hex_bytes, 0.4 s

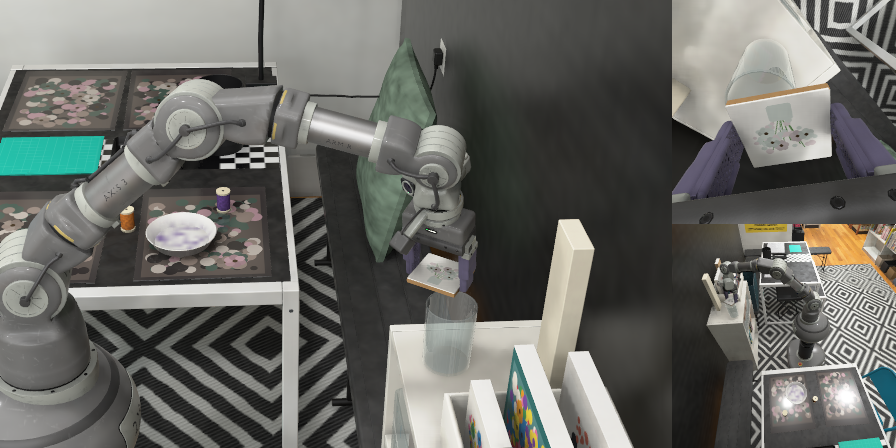R 181 908 1289, 10 98 19, -87 0 49, 77. Camera 1257, 1 54 84, 100 -3 0

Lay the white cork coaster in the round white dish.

681C648D07E68057A65C9
